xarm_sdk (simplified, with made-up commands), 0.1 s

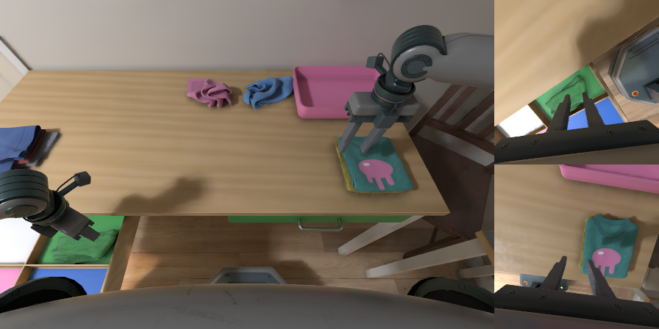R 482 -287 898, 0 0 -100, 0 -100 0, 50. L 293 443 754, 0 15 -99, -43 -89 -13, 30. Base. Head 0 57. Camera 124 1 1366, 54 0 -84, 0 -100 0
right.set_servo_cartesian([482.0, -286.6, 898.5, 179.9, 0.0, -0.2])
right.set_gripper_position(331)
left.set_servo_cartesian([292.5, 443.3, 754.4, -172.3, 3.5, -25.3])
left.set_gripper_position(199)
base.move(0.0, 0.0, 0.0)
head.move(0.1, 56.9)

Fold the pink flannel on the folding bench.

right.set_servo_cartesian([482.0, -286.4, 898.6, 180.0, -0.1, -0.2])
left.set_servo_cartesian([295.3, 450.4, 782.2, -175.7, 1.9, -25.5])
left.set_gripper_position(195)
base.move(-0.1, 0.0, 0.0)
